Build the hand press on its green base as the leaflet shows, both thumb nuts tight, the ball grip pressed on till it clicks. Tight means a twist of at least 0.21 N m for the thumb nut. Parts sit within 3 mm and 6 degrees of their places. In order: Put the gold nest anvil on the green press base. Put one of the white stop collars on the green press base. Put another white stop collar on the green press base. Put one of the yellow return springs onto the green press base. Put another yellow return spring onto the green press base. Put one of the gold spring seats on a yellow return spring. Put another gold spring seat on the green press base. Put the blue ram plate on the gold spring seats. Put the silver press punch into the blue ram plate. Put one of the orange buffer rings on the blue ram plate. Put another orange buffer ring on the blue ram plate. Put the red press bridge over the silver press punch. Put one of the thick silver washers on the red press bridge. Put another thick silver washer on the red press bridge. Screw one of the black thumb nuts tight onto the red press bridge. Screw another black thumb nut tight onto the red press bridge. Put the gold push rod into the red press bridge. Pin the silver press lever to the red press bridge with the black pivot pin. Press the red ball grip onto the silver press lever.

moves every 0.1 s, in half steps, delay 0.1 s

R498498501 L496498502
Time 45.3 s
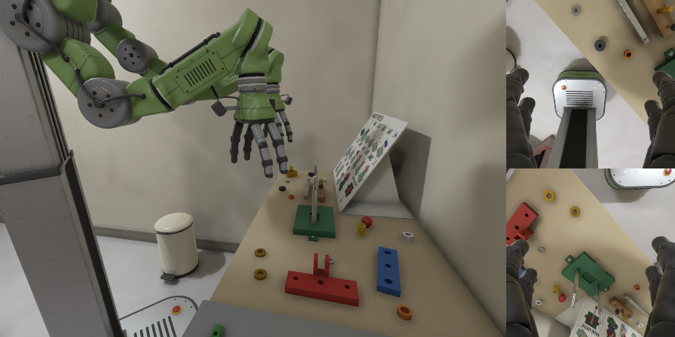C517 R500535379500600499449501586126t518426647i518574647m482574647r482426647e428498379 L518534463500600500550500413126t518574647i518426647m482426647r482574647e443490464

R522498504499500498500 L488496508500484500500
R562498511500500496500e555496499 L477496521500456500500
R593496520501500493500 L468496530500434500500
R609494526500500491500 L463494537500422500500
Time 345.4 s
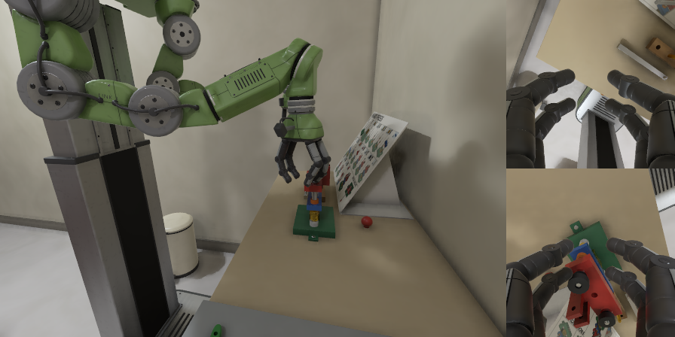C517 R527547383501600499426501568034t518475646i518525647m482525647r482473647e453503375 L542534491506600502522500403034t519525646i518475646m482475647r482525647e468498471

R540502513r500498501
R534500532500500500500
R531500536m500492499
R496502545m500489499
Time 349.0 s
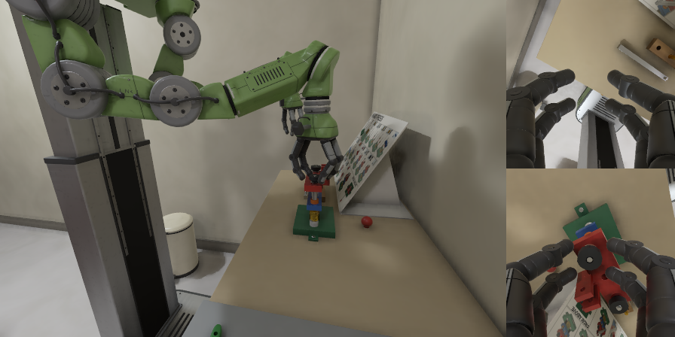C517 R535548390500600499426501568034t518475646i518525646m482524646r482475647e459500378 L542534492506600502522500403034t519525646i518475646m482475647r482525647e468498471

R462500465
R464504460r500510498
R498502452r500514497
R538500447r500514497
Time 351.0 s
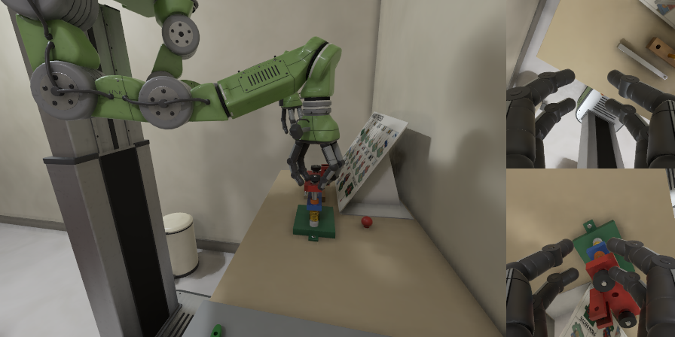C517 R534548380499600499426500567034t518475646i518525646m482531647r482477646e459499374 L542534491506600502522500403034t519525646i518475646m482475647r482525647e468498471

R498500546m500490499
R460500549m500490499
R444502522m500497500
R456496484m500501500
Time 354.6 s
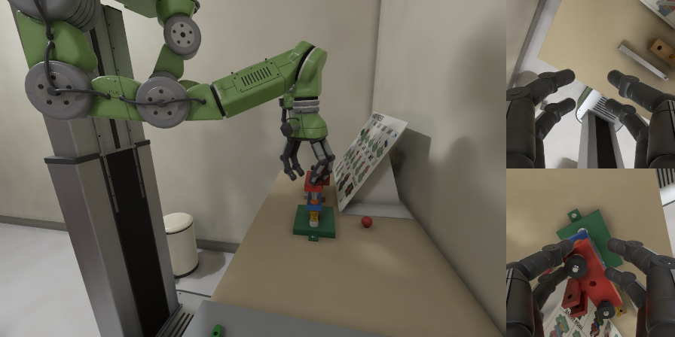C517 R530547388501600500426501567034t518475646i518525646m482524646r482463648e454500377 L542534492506600501523500403034t519525646i518475646m482475647r482525647e467498471

R533498445r500515497
R548498476r500504499
R541498515r500499501
R535500534r500497501
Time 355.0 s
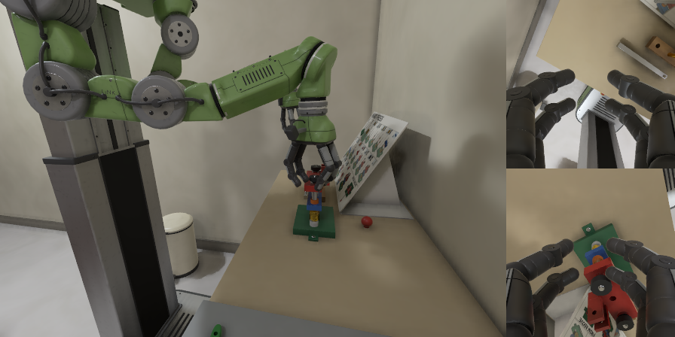C517 R532548379500600500427500568034t518475646i518525646m482525647r482478645e457499374 L541533491507600502522500403034t519525646i518475646m482475647r482525647e468498471

R533498544
R500496554m500488498
R458498555m500488498
R445498525m500495499
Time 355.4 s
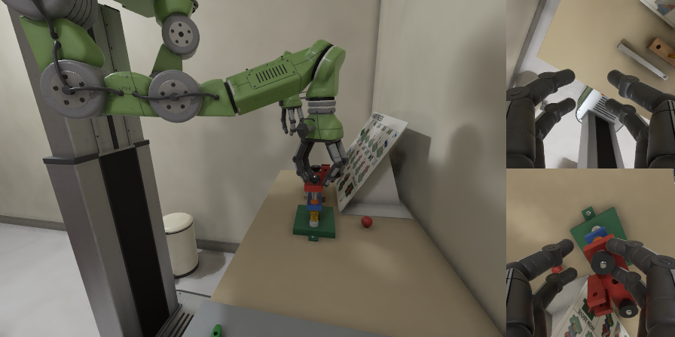C517 R537548386500600499426500567034t518475646i518525646m482528647r482476646e462497377 L542534492506600502522500403034t519525646i518475646m482475647r482525647e468498471

R456496484m500500501
R461498463m500502500r500501500
R459502449m500502500r500506499
R484504428r500510498e500510482 Le503498501
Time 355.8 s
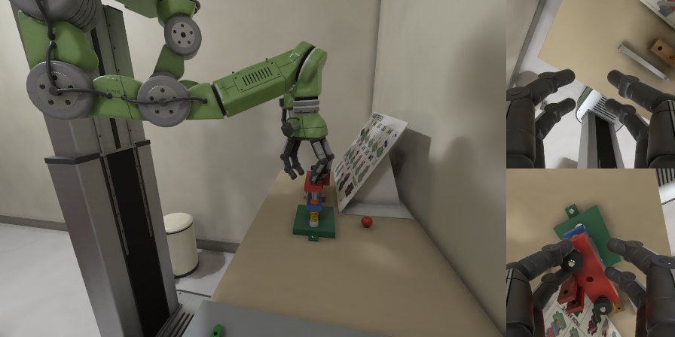C517 R530547390502600501425501566034t518475646i518525646m482524647r482465648e452500376 L543535493506600501523500403034t519525646i518475646m482475647r482525647e467498471

R520502428r500516497
R540496469r500508498
R535498516r500501500
R512502541r500498500
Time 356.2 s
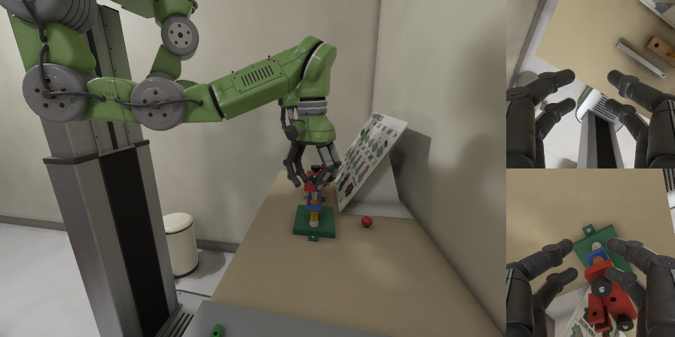C517 R532548378500600500426500568034t518475646i518525646m482525646r482477646e457500373 L541533490507600502522500402034t519525646i518475646m482475647r482525647e467497471

R492498538499494498500
R496496527501460497500r500498500
R503496501500420500500
R512498492500398500500
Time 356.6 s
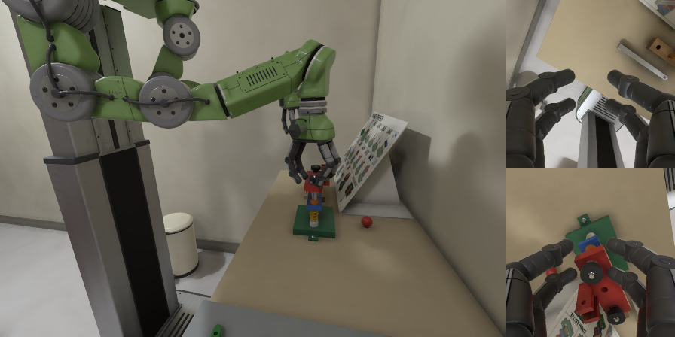C517 R533548384500600499419501559034t518475646i518525646m482526646r482476646e458500376 L542534492506600501522500403034t519525646i518475646m482475647r482525647e468497471

R512498492502402499500
hold
R497500499500494500500
R496498500499512498500
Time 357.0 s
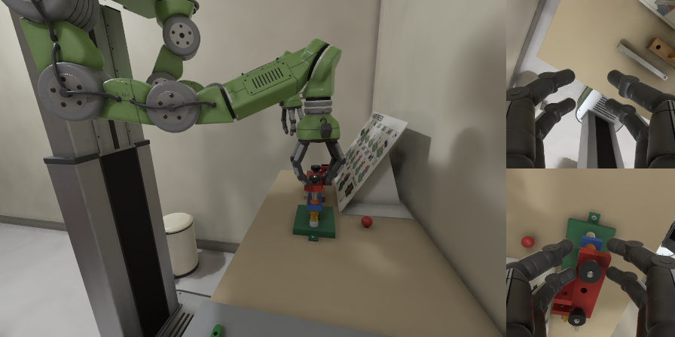C517 R535548383500600500400500503034t518475646i518525646m482525646r482475646e460502376 L542534491506600502522500403034t519525646i518475646m482475647r482525647e468497471

hold
R497498499500502500500
hold
hold
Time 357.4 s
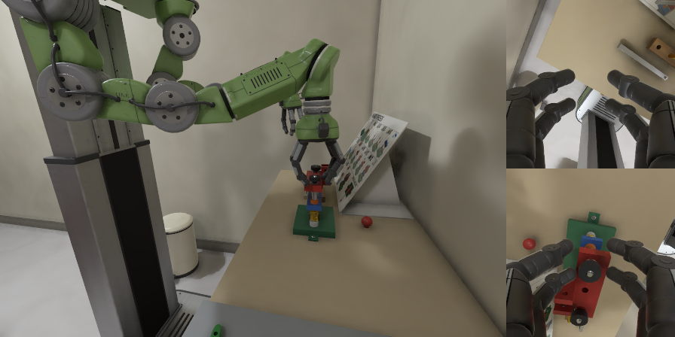C517 R535548384500600499400501508034t518475646i518525646m482525646r482475646e460502376 L542534492506600502522500403034t519525646i518475646m482475647r482525647e468497471

R498500496t500502500i500498500m500498500r500502500
R498500496t500508500i500492500m500492500r500507500
Rt500512500i500489500m500488500r500511500
R496500497t500503500i500499500m500498500r500502500
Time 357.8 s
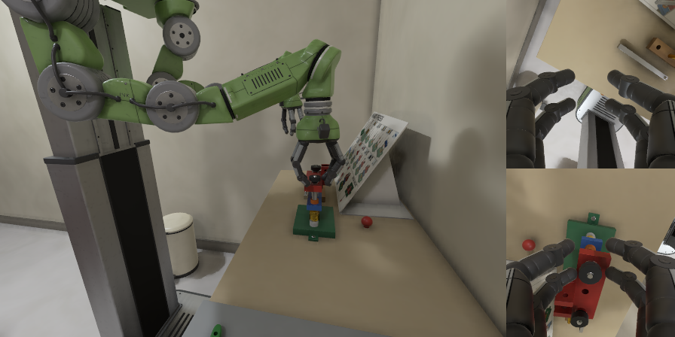C517 R535548383500600499400500508029t518478646i518522646m482523646r482477646e460502376 L542534492506600502522500403034t519525646i518475646m482475647r482525647e468497471

Rt500504497i500491496m500490496r500510496
R496500497500502500500t500512493i500479490m500476489r500524489
R497500499500512500500t500523488i500467481m500464480r500537480
R496498500500522500500t500520489i500472483m500462478r500539478
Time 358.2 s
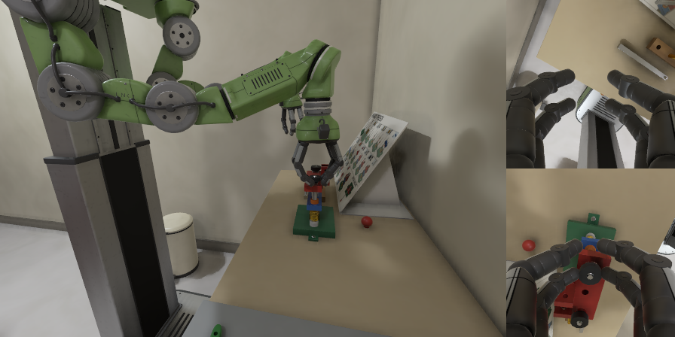C517 R535548383500600499400500509007t518487643i518510643m482518646r482480646e460502376 L542534492506600502522500403034t519525646i518475646m482475647r482525647e468497471

R494498501500528500500t500514492i500480488
R492498502500528500500t500514492
R495496503500518500500
Ri500481488m500463478
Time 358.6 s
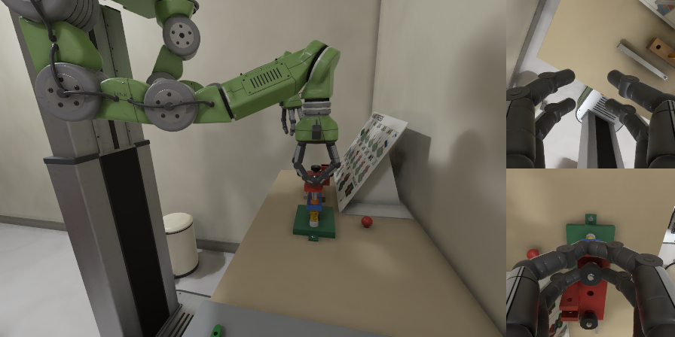C517 R534548383500600499404500528000t518492641i518502639m482518646r482482645e459501376 L542534492506600502522500403034t519525646i518475646m482475647r482525647e468497471

hold
hold
hold
R496496500501512497500
R494496501501524497500
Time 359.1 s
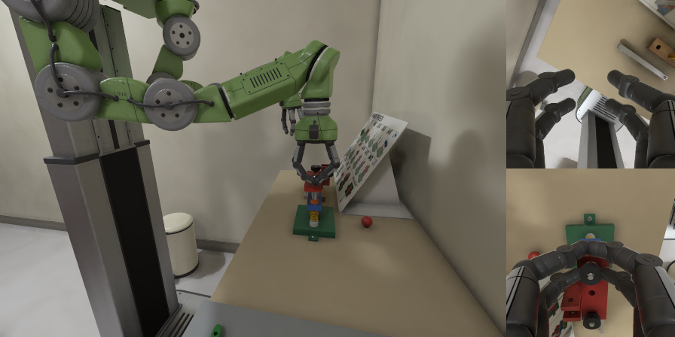C517 R534548383500600499404500529000t518492641i518502640m482518645r482482645e459501376 L542534492506600502522500403034t519525646i518475646m482475647r482525647e468497471

R494496501500530500500
R494496501500528500500
R496496500500518500500
hold
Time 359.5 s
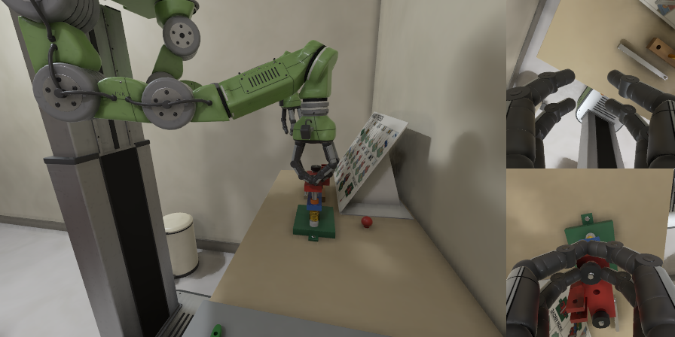C517 R533548384500600499411501547000t518492641i518502640m482517645r482482645e458500376 L542534492506600502522500403034t519525646i518475646m482475647r482525647e467497471

hold
hold
hold
R496496500502514499500
R494496501502526499500
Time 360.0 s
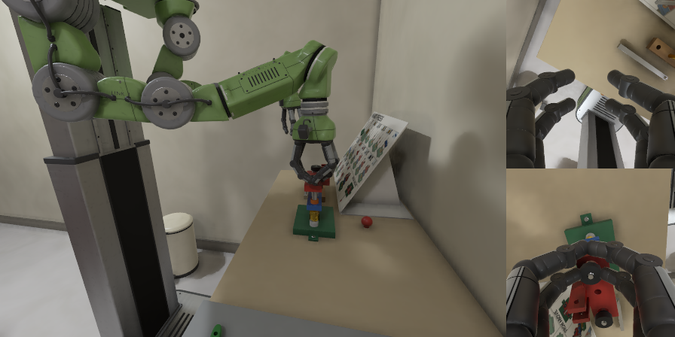C517 R533548384500600499412501548000t518492641i518502640m482517645r482482645e458500376 L542534492506600502522500403034t519525646i518475646m482475647r482525647e468497471

R494496501500530500500
R494496501500528500500
R496496500500520500500
hold
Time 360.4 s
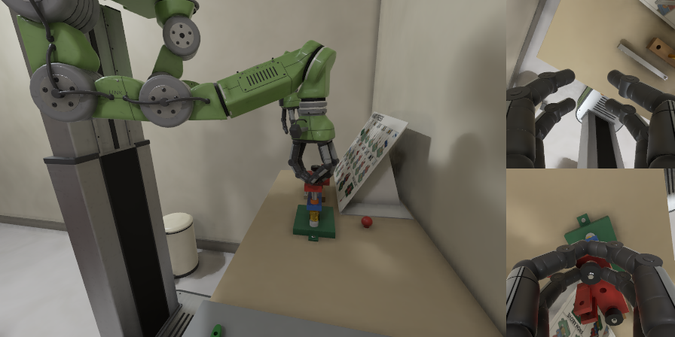C517 R533548384500600499423500563000t518492641i518502640m482517645r482482645e458499376 L542534492506600502522500403034t519525646i518475646m482475647r482525647e468497471

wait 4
Rt500513493i500483489m500465480r500535480
Rt500503498i500495497m500478490r500523490
Rt500490504i500513505m500497499r500504499
Rt500483505i500522507m500507501r500494501
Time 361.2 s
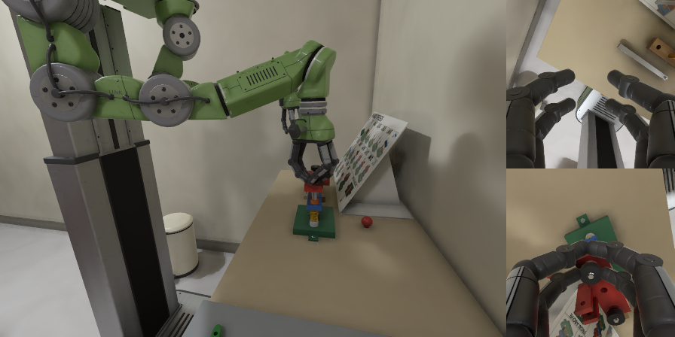C517 R533548384500600499423500564000t518492642i518503640m482518645r482482645e458499376 L542534492506600502522500403034t519525646i518475646m482475647r482525647e468497471

Rm500507501r500492501
Ri500513503m500507501r500492501
R497500499m500504501r500496501
Rm500501500r500499500
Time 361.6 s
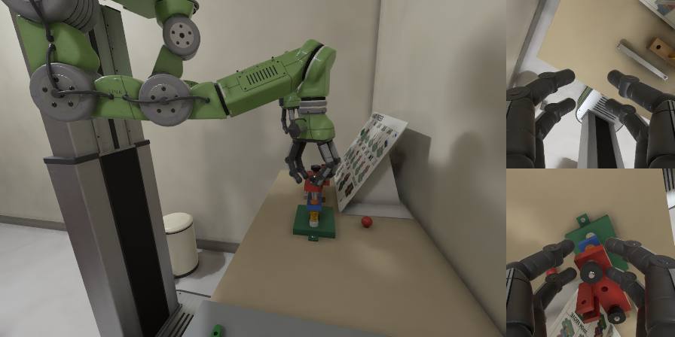C517 R533548384500600499424500565032t518476647i518524646m482525647r482474646e458499376 L542534492506600502522500403034t519525646i518475646m482475647r482525647e468497471

Rm500499500r500501500
R497498499
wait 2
R489472488499506498500 L504512471t500499500i500501500m500502500r500498500
R481452471499512498500 L511528441499500503500t500496500i500504500m500505500r500495500
R469476439502524499500e478500478 L512540418r500495500e506510490
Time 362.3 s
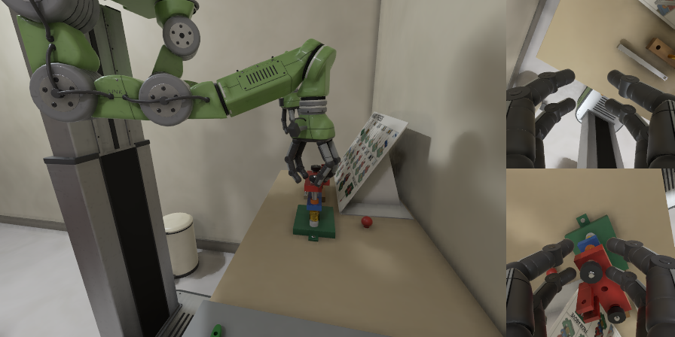C517 R532546384500600499425501566033t518475647i518525646m482525647r482475647e457498376 L542535490506600502523500403034t519525646i518475646m482475647r482525647e468498471

R459518409501536502500 L514544408499500503500t500496500i500504500m500505500r500495500
R451544395501544502500 L516546402499500503500t499500500i500501500m500501500r500498500
R449548394500546500500 L518546402497500504500t500494498i500510497m500510497r500490497
R447548395500546500500 L518550402t500499500i500502500m500502500r500499500
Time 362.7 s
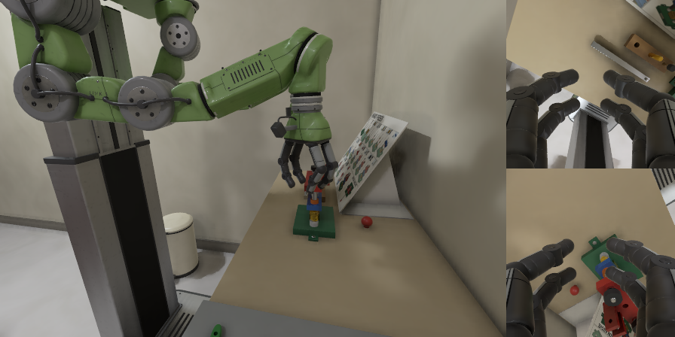C517 R525547368500600499442500581034t518475647i518525646m482525647r482475647e450500370 L546544472503600501522501403025t519521646i518480646m482480647r482519647e469501466

R446544397498542501500 L517552404496500502500t500496499i500506499m500506498r500493498
R452540410498538501500 L518552406498500501500t500491497i500513495m500514495r500486494
R463534427498532501500 L516550411499500503500t500500501i500500501m500500501r500499500
R478520457498520501500 L513548433498500501500i500495502m500494502r500507502
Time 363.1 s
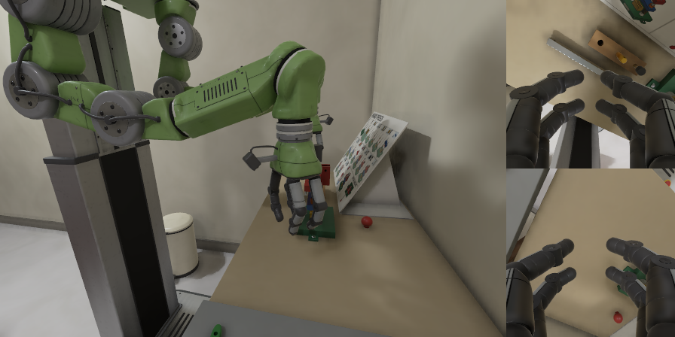C517 R515556347500600500469500595034t518475647i518525646m482525647r482475647e441506365 L550555452500600501522500403012t518515645i518487644m482488644r482511644e474507462

R490506485 L509542460
L504526485497500499500r500506502
hold
hold
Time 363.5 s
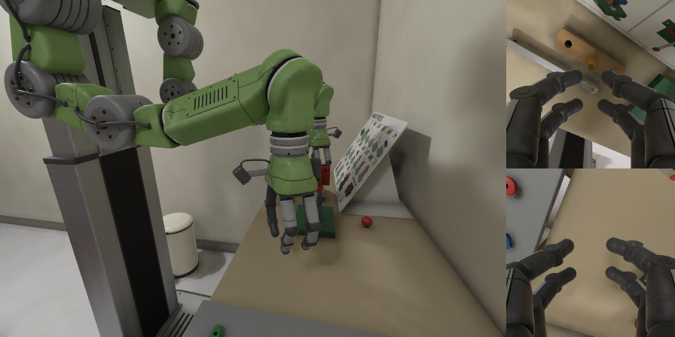C517 R512559342499600499478500597034t518475647i518525646m482525647r482475647e439507364 L552563442499600500522501403019t518518646i518483646m482483646r482517646e477510458

hold
hold
hold
R500500500
